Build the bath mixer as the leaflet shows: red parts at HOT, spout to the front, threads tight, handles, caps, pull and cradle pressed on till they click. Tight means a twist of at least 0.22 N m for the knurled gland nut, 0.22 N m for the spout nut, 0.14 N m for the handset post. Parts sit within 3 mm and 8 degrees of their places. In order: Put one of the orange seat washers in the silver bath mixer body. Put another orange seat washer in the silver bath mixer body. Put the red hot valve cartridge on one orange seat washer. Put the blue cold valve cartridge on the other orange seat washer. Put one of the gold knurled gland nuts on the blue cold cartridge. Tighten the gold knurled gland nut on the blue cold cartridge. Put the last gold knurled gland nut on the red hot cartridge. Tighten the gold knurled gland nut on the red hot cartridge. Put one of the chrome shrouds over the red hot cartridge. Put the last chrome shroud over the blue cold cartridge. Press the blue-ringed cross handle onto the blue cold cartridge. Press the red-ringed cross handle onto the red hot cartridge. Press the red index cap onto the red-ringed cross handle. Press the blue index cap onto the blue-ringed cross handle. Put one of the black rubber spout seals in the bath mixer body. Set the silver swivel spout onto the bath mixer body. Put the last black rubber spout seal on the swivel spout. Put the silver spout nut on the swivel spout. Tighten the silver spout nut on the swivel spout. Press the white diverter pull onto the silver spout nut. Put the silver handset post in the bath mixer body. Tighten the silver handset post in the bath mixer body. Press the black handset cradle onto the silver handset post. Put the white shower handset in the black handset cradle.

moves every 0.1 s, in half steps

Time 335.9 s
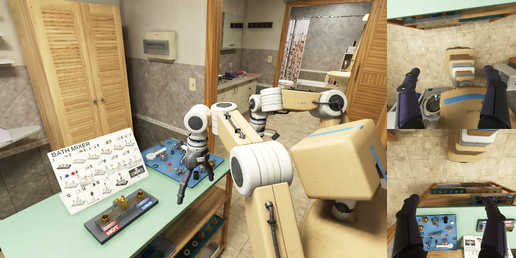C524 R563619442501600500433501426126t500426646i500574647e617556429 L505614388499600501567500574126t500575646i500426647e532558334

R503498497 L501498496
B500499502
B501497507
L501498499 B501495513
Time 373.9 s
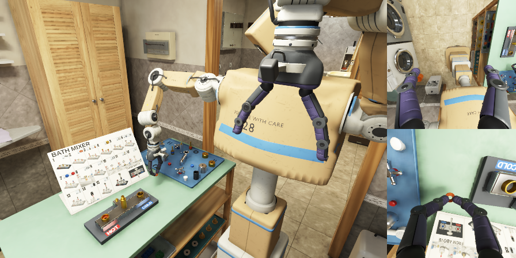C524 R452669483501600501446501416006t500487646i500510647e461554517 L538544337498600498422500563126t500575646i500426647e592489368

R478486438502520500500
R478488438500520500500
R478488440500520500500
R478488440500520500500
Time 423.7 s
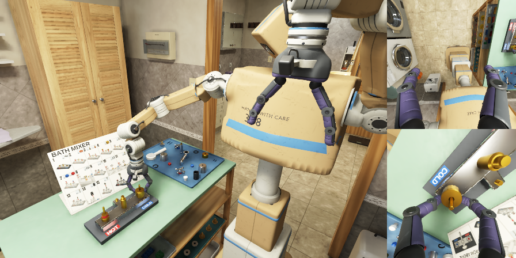C524 R439671454501600499400501502033t500475645i500525646e462582498 L548544349498600498422500562126t500575646i500426647e602489381

hold
R504496498500504500500
hold
Rt500517494i500474490
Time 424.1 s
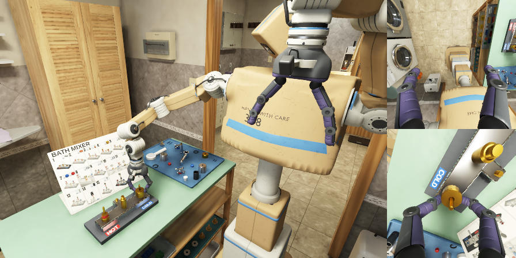C524 R439671454501600500401501512033t500475645i500525646e462583497 L548544349498600498422500562126t500575646i500426647e602489381

R504496498500496500500t500506499i500491498
R504496496500488500500t500499500i500501500
R504498496498474500500t500497500i500503500
R503498494498456500500t500495500i500504500
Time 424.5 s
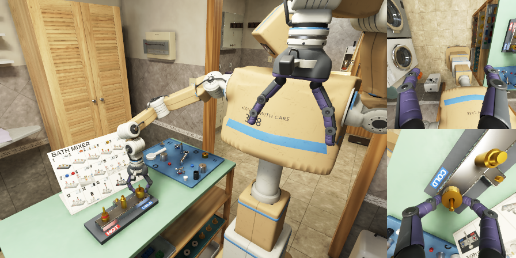C524 R439671453501600499400501499040t500472646i500529646e462583497 L548544349498600498422500562126t500575646i500426647e602489381

R504496496500426500500t500493500i500506500
R502496498500402502500i500505500
R502496500500388502500t500497500i500503500
R502496502500388500500e491484495
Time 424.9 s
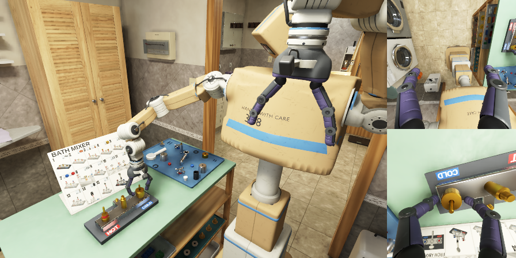C524 R439671452501600500425501433051t500466646i500533646e461581496 L548544349498600498422500562126t500575646i500426647e602489381

R504496502500388500500
R504496502500388500500
R504496500500388500500
R502496500500388500500
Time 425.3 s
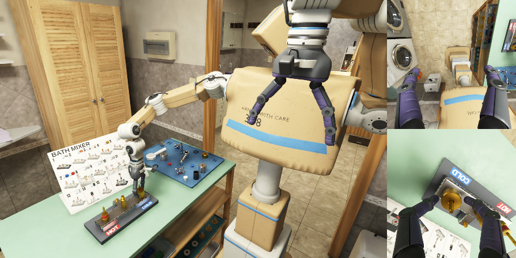C524 R439671452500600501499501400051t500466646i500533646e459579496 L548544349498600498422500562126t500575646i500426647e602489381

R502496502500388500500
R502496502500388500500
R502496502500390500500
R502496500500390500500
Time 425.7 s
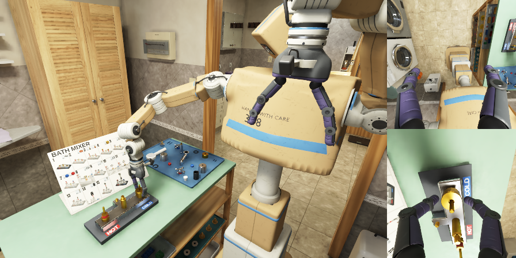C524 R439671452500600501573501431051t500466646i500533646e459577496 L548544349498600498422500562126t500575646i500426647e602489381

R504496500500388502500
R504496500500388502500
R502496502500388500500
R502496502500390500500
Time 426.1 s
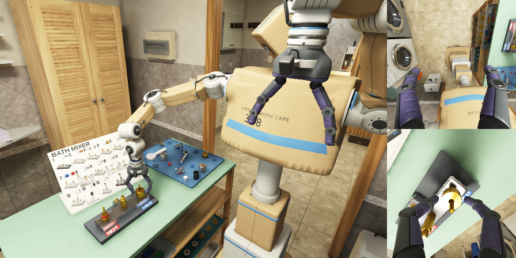C524 R439671452499600500600501508051t500466646i500533646e458575495 L548544349498600498422500562126t500575646i500426647e602489381

R504496500500388500500e495486491
R504496500500388500500
R504496500500386500500
R504496502500388500500
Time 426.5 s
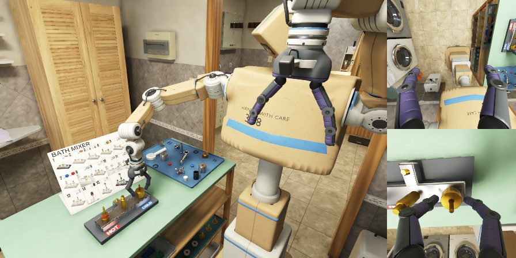C524 R440671452500600500562500579051t500466646i500533646e457572494 L548544349498600498422500562126t500575646i500426647e602489381

R502496500498388500500
R502496500498390500500
R504496502500390502500
R504496502500386502500
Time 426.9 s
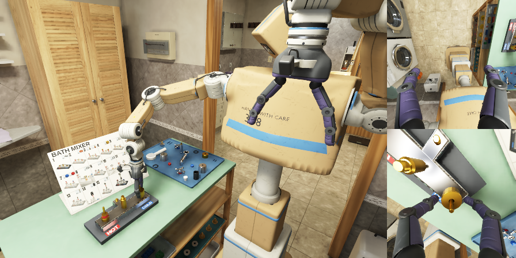C524 R440671453500600499484501599051t500466646i500533646e457571494 L548544349498600498422500562126t500575646i500426647e602489381

R504496500500390500500t500506499i500491499
R504496500500396500500t500502500i500498500
R502496500500432500500t500509499i500487498
R502496502500476500500t500499501i500502501
